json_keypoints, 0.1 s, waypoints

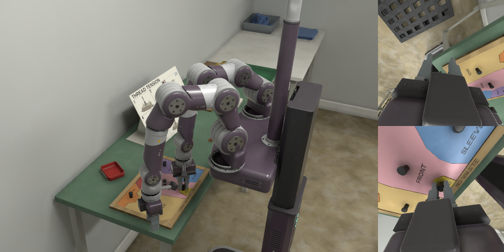R 269 103 36, 0 0 -100, -79 -62 0, 16. L 257 384 88, 0 0 -100, 72 -70 0, 42. Base. Camera -264 1251 1122, 35 -78 -53, -91 -41 1
{"right": {"points": [268.7, 103.2, 155.7, 283.2, 114.2, 35.7, 254.6, 91.8, 35.7]}, "left": {"points": [257.2, 384.4, 208.3, 279.6, 362.8, 88.3, 235.1, 406.0, 88.3]}, "base": [0.0, 0.0, 0.000]}

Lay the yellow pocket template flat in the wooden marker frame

{"right": {"points": [269.3, 102.7, 151.7, 276.8, 109.2, 31.7, 261.1, 96.8, 31.7]}, "left": {"points": [258.1, 385.2, 207.8, 280.0, 362.6, 88.0, 236.2, 406.4, 87.7]}, "base": [0.2, 0.2, 0.001]}
